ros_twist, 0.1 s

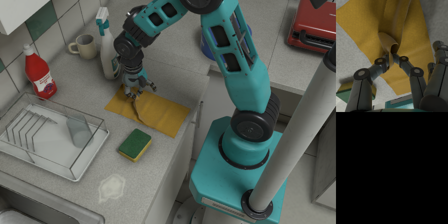R 412 -21 56, 0 0 -100, -45 -89 0, 0, tips 0 -7 122, 19 65 122, 0 4 125, -19 65 122. Camera 47 579 833, 24 -58 -78, -92 -39 0

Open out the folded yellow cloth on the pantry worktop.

twist: {linear: {x: -0.059, y: -0.096, z: 0.009}, angular: {x: -0.01, y: -0.03, z: -0.88}}
gripper: {position: 0.001}
thumb: {thumb_x: 0.000, thumb_y: 0.000, thumb_z: 0.000}
index: {index_x: 0.000, index_y: 0.000, index_z: 0.000}
middle: {middle_x: 0.000, middle_y: 0.000, middle_z: 0.000}
ring: {ring_x: 0.000, ring_y: 0.000, ring_z: 0.000}
